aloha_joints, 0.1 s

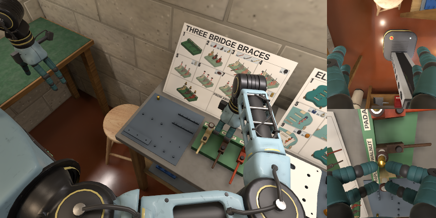R joints 79 60 -84 86 84 -86 -149, 518 -357 945, 0 -1 -100, -100 10 -1, 9, tips 19 -12 109, 19 13 109, -19 13 109, -19 -12 109. L joints -7 127 13 140 -62 66 -39, 318 250 1047, 0 0 -100, 0 -100 0, 112, tips 19 66 131, 19 -66 131, -19 -66 131, -19 66 131. Torso joints 728. Base. Camera 93 -344 1553, 51 29 -81, 52 -86 2
[-0.115, 2.209, 0.228, 2.448, -1.078, 1.146, -0.689, 1.00, 0.019, 0.066, 0.131, 0.019, -0.066, 0.131, -0.019, -0.066, 0.131, -0.019, 0.066, 0.131, 1.377, 1.050, -1.460, 1.494, 1.470, -1.504, -2.603, 0.08, 0.019, -0.012, 0.109, 0.019, 0.013, 0.109, -0.019, 0.013, 0.109, -0.019, -0.012, 0.109, 0.728, 0.000, 0.000, 0.000]

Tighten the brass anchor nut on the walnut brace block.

[-0.119, 2.210, 0.227, 2.448, -1.081, 1.143, -0.688, 1.00, 0.019, 0.066, 0.131, 0.019, -0.066, 0.131, -0.019, -0.066, 0.131, -0.019, 0.066, 0.131, 1.358, 1.063, -1.439, 1.509, 1.472, -1.506, -2.804, 0.08, 0.019, -0.012, 0.109, 0.019, 0.013, 0.109, -0.019, 0.012, 0.109, -0.019, -0.012, 0.109, 0.730, 0.000, 0.000, 0.000]
